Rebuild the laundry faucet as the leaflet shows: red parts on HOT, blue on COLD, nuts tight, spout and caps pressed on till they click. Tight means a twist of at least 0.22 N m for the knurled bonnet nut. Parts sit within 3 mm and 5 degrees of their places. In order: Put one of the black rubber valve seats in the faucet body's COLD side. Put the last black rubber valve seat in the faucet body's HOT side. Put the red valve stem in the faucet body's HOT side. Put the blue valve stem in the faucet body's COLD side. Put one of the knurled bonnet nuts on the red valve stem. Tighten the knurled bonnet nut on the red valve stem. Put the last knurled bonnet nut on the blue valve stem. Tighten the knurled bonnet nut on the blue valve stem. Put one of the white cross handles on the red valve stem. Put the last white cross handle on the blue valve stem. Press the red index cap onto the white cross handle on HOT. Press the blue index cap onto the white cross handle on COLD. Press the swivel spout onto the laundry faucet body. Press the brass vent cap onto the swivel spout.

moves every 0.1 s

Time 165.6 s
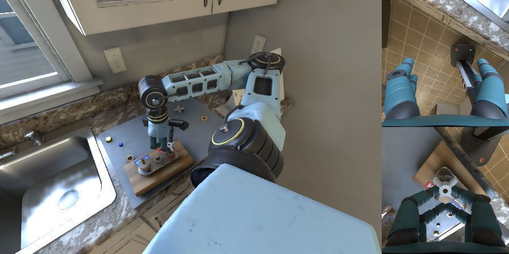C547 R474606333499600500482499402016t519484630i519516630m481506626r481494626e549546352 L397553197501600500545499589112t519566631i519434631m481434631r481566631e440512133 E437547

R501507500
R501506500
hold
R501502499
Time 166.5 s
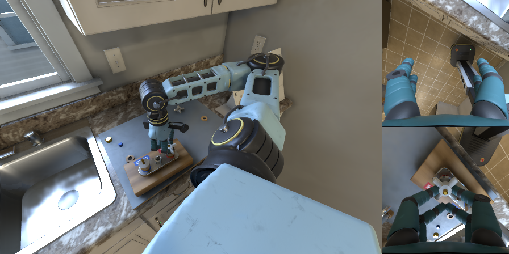C547 R474608333499600500482499402016t519484630i519516630m481506627r481494626e549546352 L397553197501600500545499589112t519566631i519434631m481434631r481566631e440512133 E437547

Rt500499500i500501500m500501500r500499500
Rt500497500i500503500m500503500r500497500
Rt500495500i500505500m500505500r500495500
Rt500493500i500507500m500511502r500488502
Ri500505500m500512503r500487503
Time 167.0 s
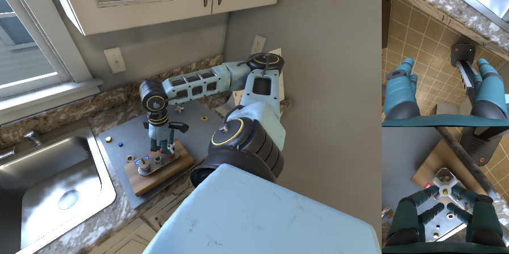C547 R474608333499600500482499402027t519478630i519522631m481512627r481488627e549546352 L397553197501600500545499589112t519566631i519434631m481434631r481566631e439512133 E437547

Rm500511503r500489503
R501498500r500493502
R501488500t500500501m500505502r500495502
R502476504501499500500
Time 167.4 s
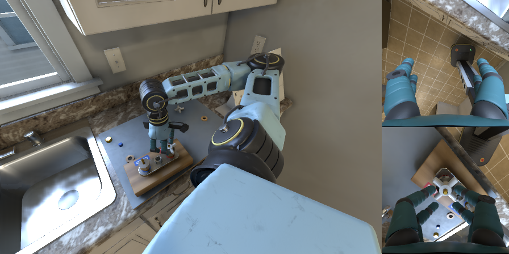C547 R474608333499600500482499402033t519475630i519524631m481522630r481478630e549546351 L397553197501600500545499589112t519566631i519434631m481434631r481566631e439512133 E437547

R503469517501495500500
R503470534500488500500
R504484555500476499500
R505499572500464500500
